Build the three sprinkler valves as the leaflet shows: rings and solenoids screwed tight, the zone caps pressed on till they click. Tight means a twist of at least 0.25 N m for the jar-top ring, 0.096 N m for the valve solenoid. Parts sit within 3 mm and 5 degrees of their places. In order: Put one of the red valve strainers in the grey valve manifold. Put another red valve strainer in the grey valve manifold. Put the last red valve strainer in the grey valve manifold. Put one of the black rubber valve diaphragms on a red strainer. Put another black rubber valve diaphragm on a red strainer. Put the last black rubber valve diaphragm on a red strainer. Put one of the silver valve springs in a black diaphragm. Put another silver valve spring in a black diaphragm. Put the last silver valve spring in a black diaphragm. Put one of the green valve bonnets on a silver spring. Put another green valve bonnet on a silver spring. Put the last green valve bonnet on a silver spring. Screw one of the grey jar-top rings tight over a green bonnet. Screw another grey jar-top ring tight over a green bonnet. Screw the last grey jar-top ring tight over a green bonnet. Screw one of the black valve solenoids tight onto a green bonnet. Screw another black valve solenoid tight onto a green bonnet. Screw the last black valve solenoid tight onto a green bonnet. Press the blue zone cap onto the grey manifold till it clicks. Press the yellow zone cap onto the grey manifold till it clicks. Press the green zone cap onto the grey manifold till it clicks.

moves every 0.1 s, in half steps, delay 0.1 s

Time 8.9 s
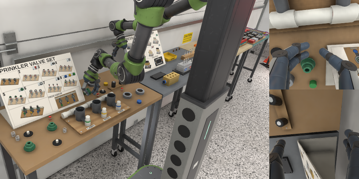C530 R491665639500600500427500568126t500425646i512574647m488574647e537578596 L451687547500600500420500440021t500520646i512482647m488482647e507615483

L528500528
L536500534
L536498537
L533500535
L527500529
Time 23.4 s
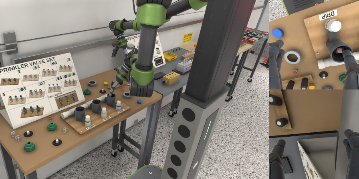C530 R491665639500600500427500568126t500425646i512574647m488574647e537578596 L499678541501600500409500458126t500575646i512426646m488426647e519619462

L505498503
hold
L503498502
hold
hold
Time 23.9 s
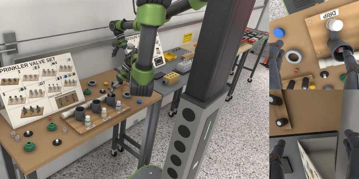C530 R491665639500600500427500568126t500425646i512574647m488574647e537578596 L499678542501600500409500458126t500575646i512426646m488426647e519619463

hold
L500500496
L499500495
L498500492
L498500492
hold
L499502495
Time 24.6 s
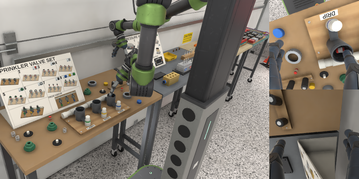C530 R491665639500600500427500568126t500425646i512574647m488574647e537578596 L499678541501600500409500458126t500575646i512426646m488426647e519619462

L499502497
L501502498
L501502498
hold
hold
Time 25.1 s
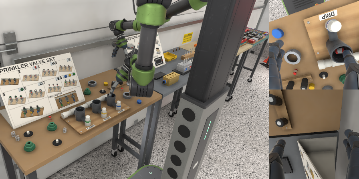C530 R491665639500600500427500568126t500425646i512574647m488574647e537578596 L499678541501600500409500458126t500575646i512426646m488426647e519619462

hold
L503500499
hold
L504500500
L505500503
L505500503
L505500503
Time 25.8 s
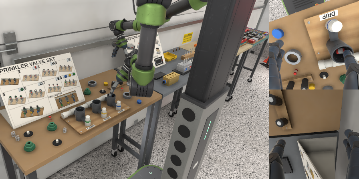C530 R491665639500600500427500568126t500425646i512574647m488574647e537578596 L499679541501600499409500458126t500576645i512426646m488426647e519619462

hold
Lt500499500
hold
Lt500499500
hold
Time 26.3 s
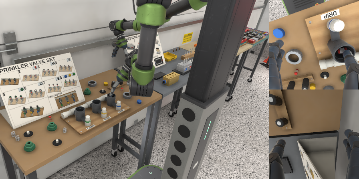C530 R491665639500600500427500568126t500425646i512574647m488574647e537578596 L500679542501600499409500458126t500575645i512426646m488426647e519619463

hold
L501494498
L501490498
L501482498
L501478498t500501500
L499474497
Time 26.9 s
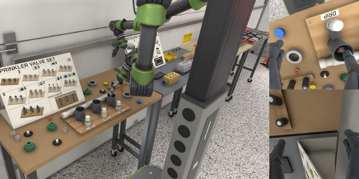C530 R491665639500600500427500568126t500425646i512574647m488574647e537578596 L500676542501600500409501458126t500575645i512426646m488426647e519619463

L499474497
L499480497
hold
hold
hold
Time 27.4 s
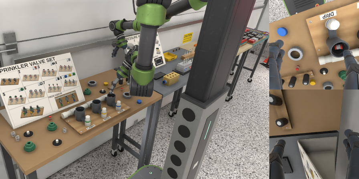C530 R491665639500600500427500568126t500425646i512574647m488574647e537578596 L499673542501600500409500458126t500576645i512426646m488426647e519619463

hold
Lt500501499
Lt500494502
hold
Lt500494502
Lt500494502
Lt500494502
Lt500494502
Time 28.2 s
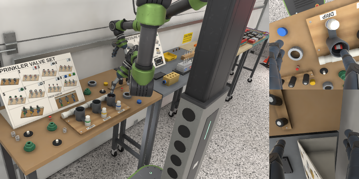C530 R491665639500600500427500568126t500425646i512574647m488574647e537578596 L499673542501600500409500458126t500569647i512426646m488426647e519619463

Lt500494502
Lt500494502
Lt500494501
Lt500494501
Lt500494501
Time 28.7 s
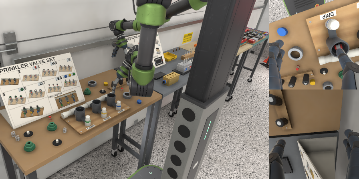C530 R491665639500600500427500568126t500425646i512574647m488574647e537578596 L499673542501600500409500458117t500560650i512426646m488426647e519619463

Lt500494501
Lt500494501
L495498497503496499500t500494501
L487498495504490498500
L477498492505482496500t500497500
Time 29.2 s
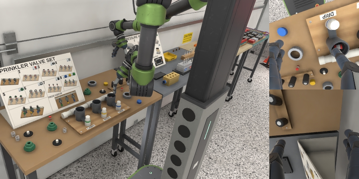C530 R491665639500600500427500568126t500425646i512574647m488574647e537578596 L499673542501600500410501457108t500551652i512426646m488426647e519619463

L472498489506476494500
L469496487506474494500
L469496487507472492500t500498500
L469494487507472492500
L466494487507472492500t500498500
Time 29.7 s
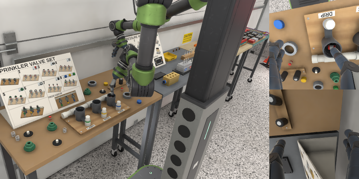C530 R491665639500600500427500568126t500425646i512574647m488574647e537578596 L494673540505600504417506444104t500547652i512426646m488426647e519619462

L466494487506472494500
L467496486504472493500t500499500
L475502488504478493500t500499500
L483510493
L491514495503494499500t500499500
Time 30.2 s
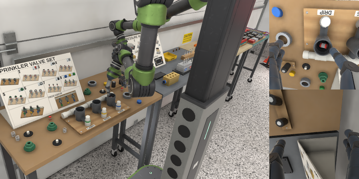C530 R491665639500600500427500568126t500425646i512574647m488574647e537578596 L487672538509599509430513429102t500545652i512426646m488426647e519619462

hold
Lt500499500
hold
hold
L501498498t500494498
L501494498t500495498
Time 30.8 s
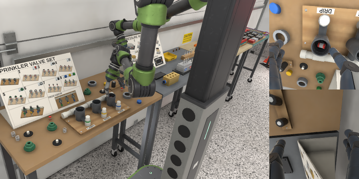C530 R491665639500600500427500568126t500425646i512574647m488574647e537578596 L486674537509599511432514428101t500544652i512426646m488426647e519619461

Lt500495498
Lt500492498
Lt500491497
Lt500490497
Lt500492497
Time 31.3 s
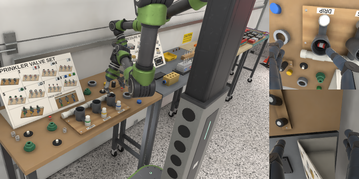C530 R491665639500600500427500568126t500425646i512574647m488574647e537578596 L486673537509599511432514428090t500533649i512426646m488426647e519619461

hold
hold
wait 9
L501502498
L502506497
L501510498
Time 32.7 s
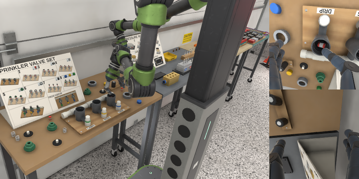C530 R491665639500600500427500568126t500425646i512574647m488574647e537578596 L486673537509599511432514428083t500526646i512426646m488426647e519619461

L501514498
L501514498
L501512498
L501508498
L501506498
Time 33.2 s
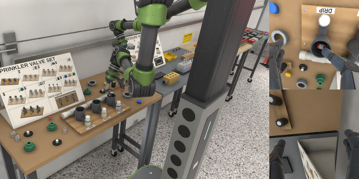C530 R491665639500600500427500568126t500425646i512574647m488574647e537578596 L486676537509599511432514428083t500526646i512426646m488426647e519619461

L501506498
hold
hold
hold
L501500498
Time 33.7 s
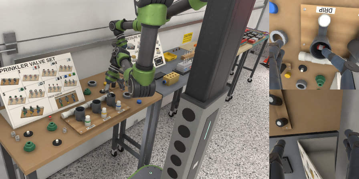C530 R491665639500600500427500568126t500425646i512574647m488574647e537578596 L486677537509599511432514428083t500526646i512426646m488426647e519619461

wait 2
L501500498
L501502498
hold
L504502500
hold
L506498501
L505498503
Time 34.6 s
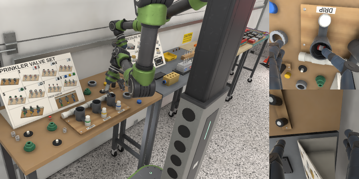C530 R491665639500600500427500568126t500425646i512574647m488574647e537578596 L486678537509599511432514428083t500526646i512426646m488426647e519619461

L505498503
hold
Lt500498500
Lt500497499
Lt500495499
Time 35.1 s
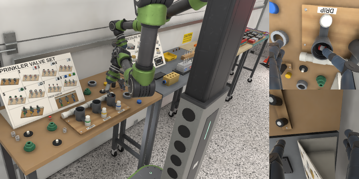C530 R491665639500600500427500568126t500425646i512574647m488574647e537578596 L487677538509599510432514428084t500527646i512426646m488426647e519619462

Lt500494499
Lt500494499
hold
hold
Lt500497500
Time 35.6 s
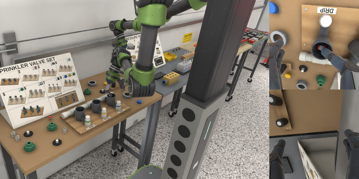C530 R491665639500600500427500568126t500425646i512574647m488574647e537578596 L486677538509599510432513428081t500524645i512426646m488426647e519619462

Lt500499500
Lt500501501
Lt500502501
Lt500502501
Lt500501500
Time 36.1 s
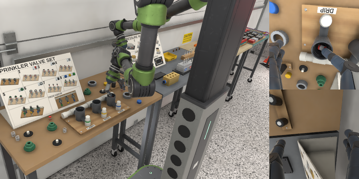C530 R491665639500600500427500568126t500425646i512574647m488574647e537578596 L487677538509599510432513428084t500527646i512426646m488426647e519619462

Lt500499499
Lt500497498
Lt500494498
Lt500493498
Lt500493499
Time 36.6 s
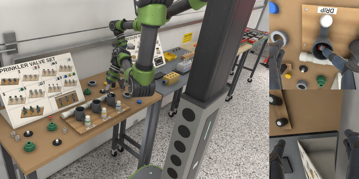C530 R491665639500600500427500568126t500425646i512574647m488574647e537578596 L487677538509599510432514428083t500526645i512426646m488426647e519619462

Lt500494500
Lt500497501
Lt500500502
Lt500502503
Lt500503502
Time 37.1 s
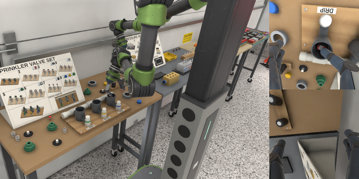C530 R491665639500600500427500568126t500425646i512574647m488574647e537578596 L486677538509599510432513428082t500525646i512426646m488426647e519619462

L504502500t500503500
L505502503t500500498
Lt500499496
L503500502t500497496
Lt500493496
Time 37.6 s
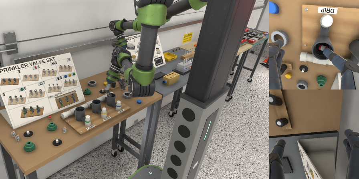C530 R491665639500600500427500568126t500425646i512574647m488574647e537578596 L487677538509599510432514428085t500528645i512426646m488426647e519619462

Lt500492498
Lt500492501
Lt500493503
Lt500494503
Lt500498503
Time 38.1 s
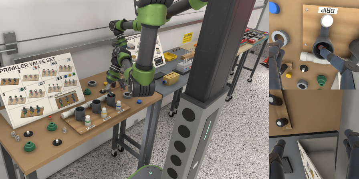C530 R491665639500600500427500568126t500425646i512574647m488574647e537578596 L487677538508599510432513428077t500520644i512426646m488426647e519619462

Lt500505504
Lt500511503
Lt500514501
L503506502501500498500t500508497
Lt500506496
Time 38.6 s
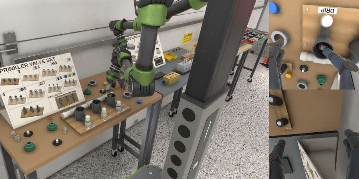C530 R491665639500600500427500568126t500425646i512574647m488574647e537578596 L487677538508599510432513428087t500530648i512426646m488426647e519619462

Lt500502496
Lt500493496
Lt500491500
Lt500493502
L499496497
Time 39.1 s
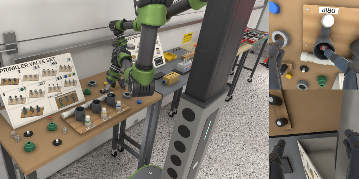C530 R491665639500600500427500568126t500425646i512574647m488574647e537578596 L487677538509599510432514428084t500527644i512426646m488426647e519619462

L498496496
L499494495
L497496494
L498496492
L497494494
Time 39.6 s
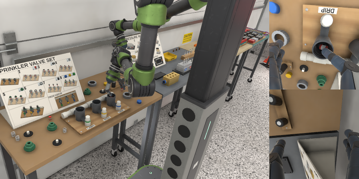C530 R491665639500600500427500568126t500425646i512574647m488574647e537578596 L487677538509599510432514428083t500526645i512426646m488426647e519619462

L499494495
L500490496
L499488497
L501488498
hold
